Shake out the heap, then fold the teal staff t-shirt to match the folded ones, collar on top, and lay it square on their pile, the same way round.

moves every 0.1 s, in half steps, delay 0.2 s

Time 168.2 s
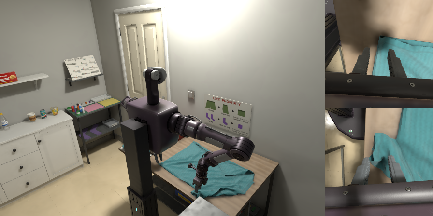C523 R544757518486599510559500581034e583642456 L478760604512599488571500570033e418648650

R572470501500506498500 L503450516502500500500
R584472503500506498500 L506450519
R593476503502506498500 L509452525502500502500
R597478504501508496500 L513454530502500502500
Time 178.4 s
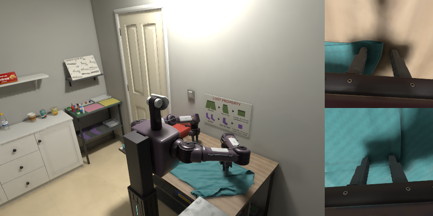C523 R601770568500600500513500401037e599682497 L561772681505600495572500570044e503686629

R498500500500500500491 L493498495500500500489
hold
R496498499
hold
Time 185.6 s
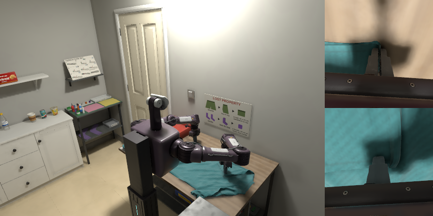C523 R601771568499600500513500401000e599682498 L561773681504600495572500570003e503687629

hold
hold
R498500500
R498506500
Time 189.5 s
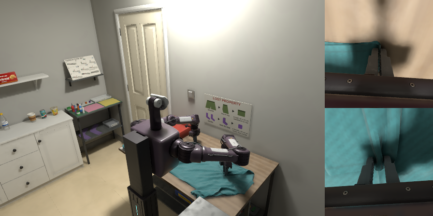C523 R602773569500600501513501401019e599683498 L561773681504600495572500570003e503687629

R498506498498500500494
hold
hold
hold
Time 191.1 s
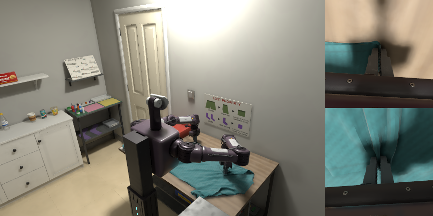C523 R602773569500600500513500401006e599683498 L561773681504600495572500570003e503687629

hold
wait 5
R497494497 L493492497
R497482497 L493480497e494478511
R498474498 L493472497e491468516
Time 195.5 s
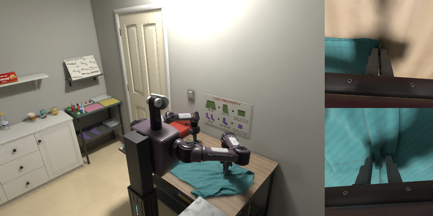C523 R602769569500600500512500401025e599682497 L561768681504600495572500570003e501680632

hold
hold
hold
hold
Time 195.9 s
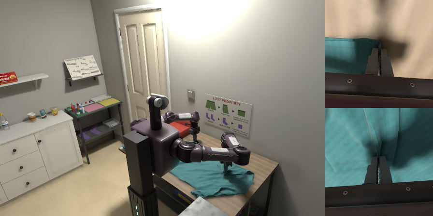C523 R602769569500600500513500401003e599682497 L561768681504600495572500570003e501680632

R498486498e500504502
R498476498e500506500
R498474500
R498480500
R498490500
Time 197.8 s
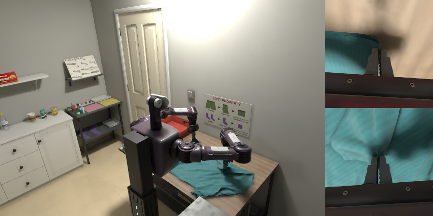C523 R600757565500600500529500404003e599675493 L557758678507600494572500569003e490669642

Re501494504
L495498497500500498500
hold
hold
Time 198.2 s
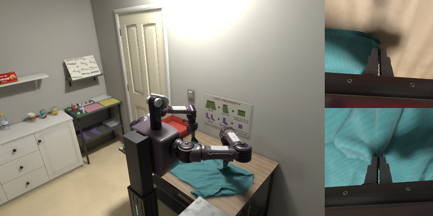C523 R600756564500600500532500405003e599673493 L556756677507599493572500569003e488667644

hold
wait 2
L495498497
hold
hold
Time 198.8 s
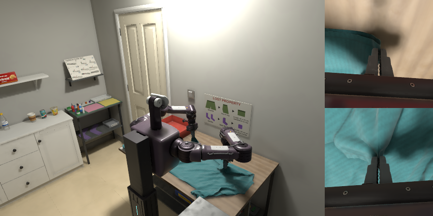C523 R600756565500600500532500405003e599673493 L556756677508599493572499569003e488667644

hold
L495500497
hold
R497498497500498500500 L491496494
R496498493 L486490491502498498500
R495498487500498500500e497486497 L481482486503498497500
R492498483500496498500e499480494 L473478479505500495500
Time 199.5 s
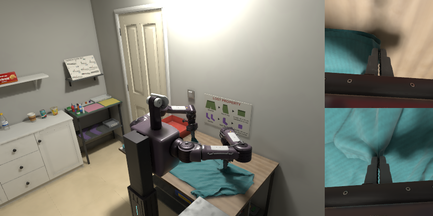C523 R600756564500600500533500406003e599673492 L556756676508599493572499570003e484666646

R493498479500496498500e498490490 L468478474507500492500
R493498477500496500500e497494486 L465480471507500492500
R493498477500496500500e497492486 L465486471507500494500
R493500479500496500500e497490486 L466490473507500492500
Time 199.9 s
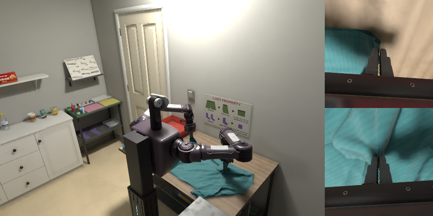C523 R599756560500600500535500406003e598670488 L550752671513599498571493570003e470662652

R493502479500496500500e497496486 L467498470507500492500
R493504479e497496486 L467504470507500492500
R493508479e498494488 L468510472507500492500
R494512481e498498490 L468520472507500492500
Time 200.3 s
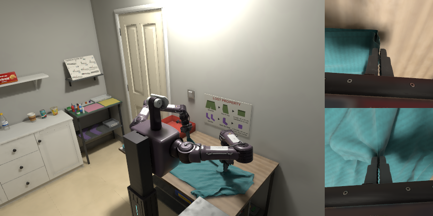C523 R597757556500600500538500407003e597669484 L543750665518598503571485569003e458661655

R494516483e498502492 L468528472509500492500
R495518485 L469530472509500492500
R495518485 L472530475507500492500
R495518487500502500500 L475530477507500492500
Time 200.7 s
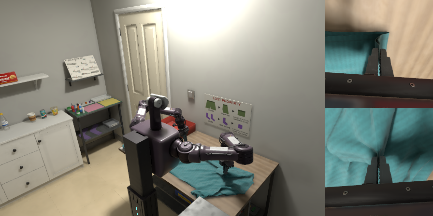C523 R596760552500600500538500407003e596669481 L536756659524597509569476568003e448665656

R496518489 L479534478507500492500
R496520489500502500500 L481536479507500492500
R496518491500502500500 L482534483507500492500
R497516495500502500500 L486530484507500492500
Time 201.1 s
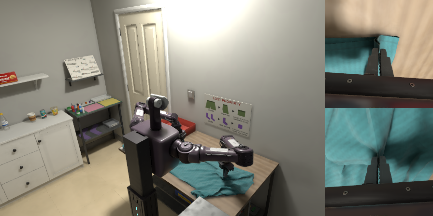C523 R596764549500600500537500407003e596671480 L531763654529595514568469567003e442669657

R497512497500502500500 L490522490505500495500
R497506497 L494514493
hold
L498500498
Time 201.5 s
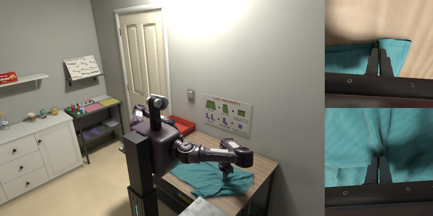C523 R595768548500600500535500406003e596672479 L529769651533592518566463565003e440672657

hold
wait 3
R500498498 L500500500
hold
L500498500
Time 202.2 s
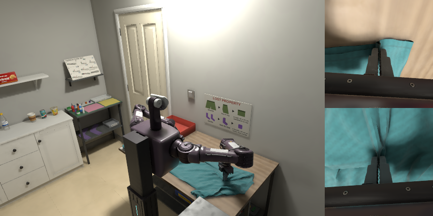C523 R595768548500600500535500406003e596672479 L529770651533592518566463565003e440672657

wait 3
R496498499
R491500498
R485500495
R478500494500502500500
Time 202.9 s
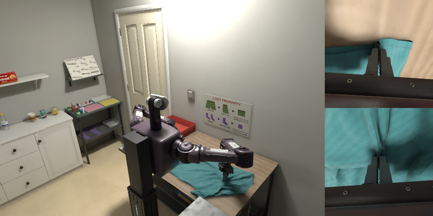C523 R595768548500600500535500406003e596672479 L529770652533592518566463565003e441672657

R476502495
R476502495
R483502495
R489500496
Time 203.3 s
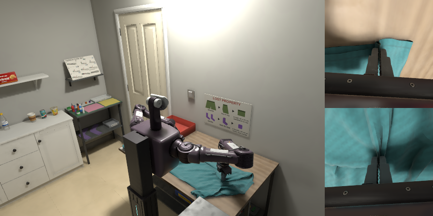C523 R591769547500600500534500406003e596673478 L529770651533592518566463565003e441672657

hold
hold
hold
hold
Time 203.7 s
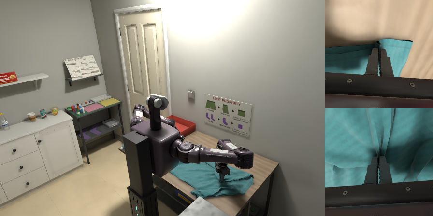C523 R589769546500600500534500406003e596673478 L529770652533593518566463565003e441672657

R498498500500500500525 L498500498502500500525
hold
hold
hold
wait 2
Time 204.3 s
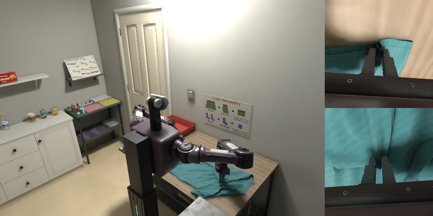C523 R589769546500600500534500406025e596673478 L529770651533592519566463565027e441672657

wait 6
R498496498 L500496500e506492499
R498488498e501486504 L500488500e504484501
R500476498e501470504 L498474498e504474501
R500464498e501460504 L498462498e502464500
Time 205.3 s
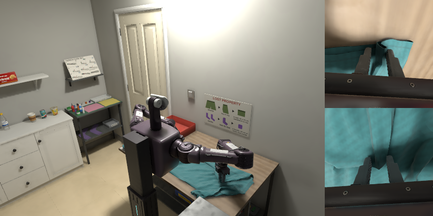C523 R589768546500600500534500406028e596672478 L529769652533592519566463565028e441671657

R498454498e500460502 L498454498e500462500
R498448498e500456502 L498446500e500456500
R498454498e501458504 L498454498e502458500
R498462498e501464504 L498464498e502462500
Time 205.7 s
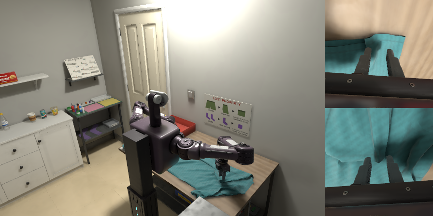C523 R589759546500600500534500406028e596663478 L529760652534592519566463565028e440662657

R498460498e501462504 L498462498e502462500
R498464500e501464504 L500464498e504466501
R498464500e501466504 L498464498e504466501
R498466498e501466504 L498466498e504466501
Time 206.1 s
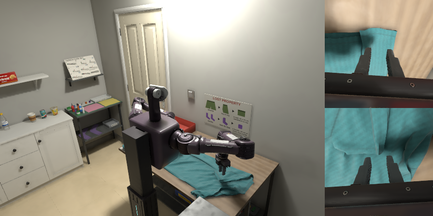C523 R589750546500600500534500406028e596654478 L529751652534592519566463565028e441653657

R498464498e501464504 L500464498e502466500
R498466498e501468504 L500466498e502468500
R498470498e501472504 L498472498e504472501
R498468498e501468504 L498468500e502468502
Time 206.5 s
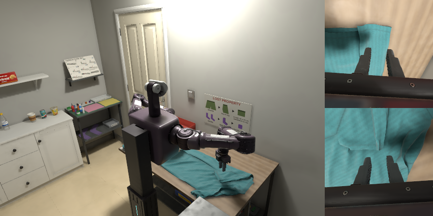C523 R589743546500600500534500406028e596647478 L529743651534592519566463565028e441646657

R500460500e501458504 L498458500e500460500
R500458500e501458506 L498458498e502460500
R498466498e501464506 L498468498e504466501
R498480498e502472508 L498480498e506472501
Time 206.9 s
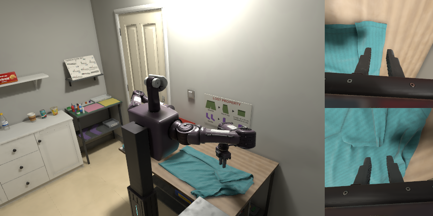C523 R589735546500600500534500406028e596638478 L529736652534592519566463565028e440638657

hold
hold
hold
hold
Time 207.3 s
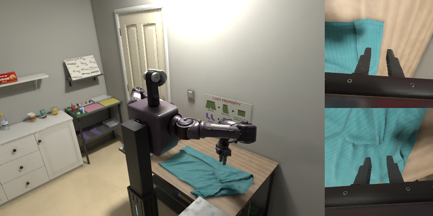C523 R589732546500600500534500406028e596635479 L529732651533592519566463565028e441634657

hold
R497498495502496498516 L495498495498500500516
R498500490502492498500 L488502490
R497502484500484500500 L480506482498500502500
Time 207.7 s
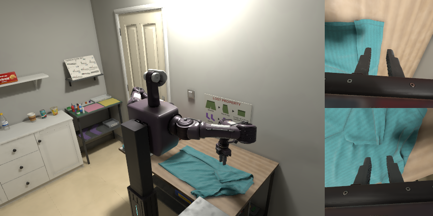C523 R589731546500600500535500406028e596635478 L529732651533593518566463565028e441634657

R497504476500476500500 L470510476497500505500
R497504468500472500500 L465512469495500507500
R497506466500468500500 L460512466495500507500
R497506466500466500500 L460514464495500507500
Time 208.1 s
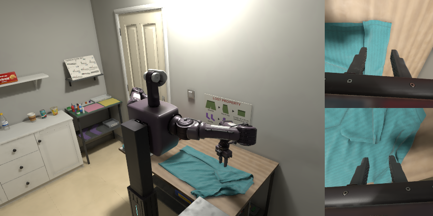C523 R589733541500600500550500414044e594636473 L523735646530594516568467566044e439635657

R497506466500466500500 L458514464493500508500e493500497
R499506465500466500500 L458514466493500508500
R499506465498466498500 L460514466495500507500
R497508466498466498500 L460514464495500507500
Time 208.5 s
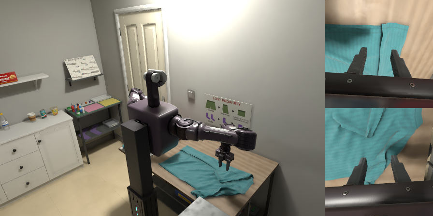C523 R589734534500600501571500430044e590637465 L514738639525596512569474567044e436636656

R496508464500466500500 L458514466493500508500
R496506464500466500500 L458516464493500508500
R497506466500466500500 L458516464493500508500
R497506468500466500500 L460514466495500507500e496504501
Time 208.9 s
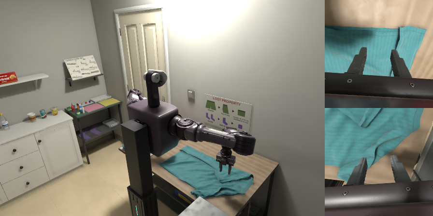C523 R588736526500600500587500451044e585639458 L505742631519598508570481568044e433638656

R497506468500466500500e480502474 L460514464495500507500e498504498
R499508465500466498500 L460514464493500508500e492514500
R498508464500466498500 L458514466493500508500e483524495
R497504466500466500500 L458512466495500507500
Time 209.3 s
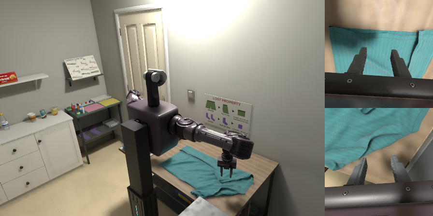C523 R588738519500600500597500476044e580640451 L496745623514599504571488569044e432640656

R495506466500466500500 L458514464495500505500
R497508466500466500500e470506476 L458516466495500507500
R499506465500466500500e470510476 L460514466493500508500
R500506471500470498500 L464512467495500505500e487518495
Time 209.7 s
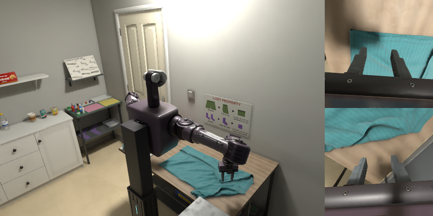C523 R588740511500600500600500503044e573640445 L487748615508600500572494569044e429643655

R497506474500474498500 L468510474497500505500e484522493
R496502480500482500500 L476508483497500505500e494510499
R498500488500490500500 L485504489e500504500
L492502493
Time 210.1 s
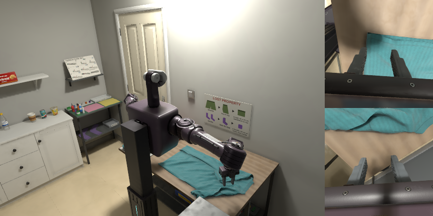C523 R588741505501600501597499522044e568641441 L481751609504600497572499570044e426647654

R500500498500498500500
hold
hold
R496498501500498500490 L498500498
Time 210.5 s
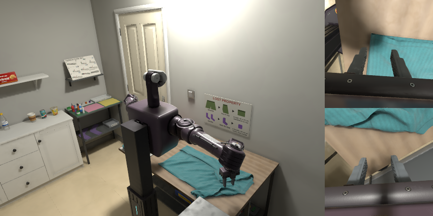C523 R588741505500600501597499525044e567641440 L480751609504600496572500570044e426647654

R496498501500494500500 L498502498
R496498501500486500500 L497506497
R495500503500480500500 L499510494
R495500505500476500500 L499512494
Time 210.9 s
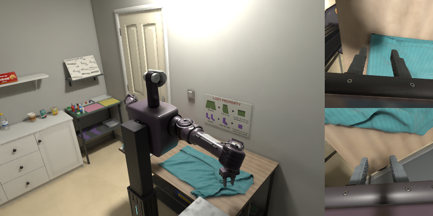C523 R588741505500600501595500530034e568641440 L480752608504600496572500569044e427647654

R495502505500474498500 L499512494500500500500
R495504505500472498500 L499512494500500502500
R495504505500470500500 L499512494
R495504505500472500500 L499512494
